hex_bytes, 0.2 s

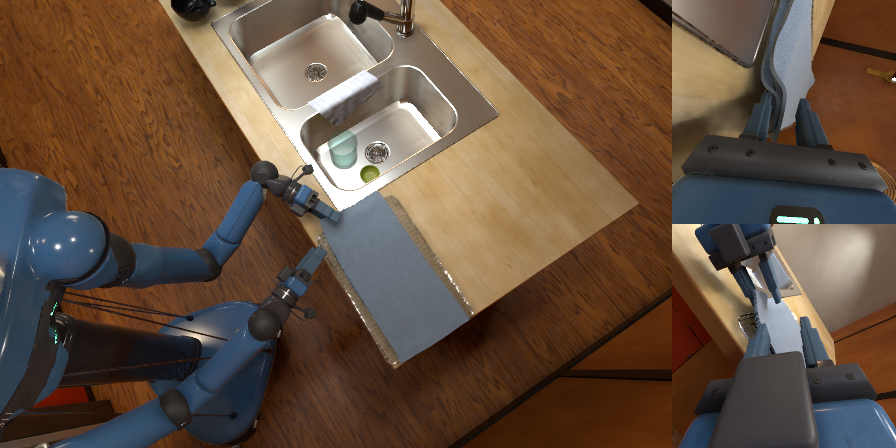R -135 1055 288, 55 12 83, 46 -87 -18, 42. L -95 1092 397, 81 38 -45, 33 -93 -18, 34. Camera 2061, -8 94 33, 100 8 0

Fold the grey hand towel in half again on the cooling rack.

8008008008008008008CE800800800800800800FF4
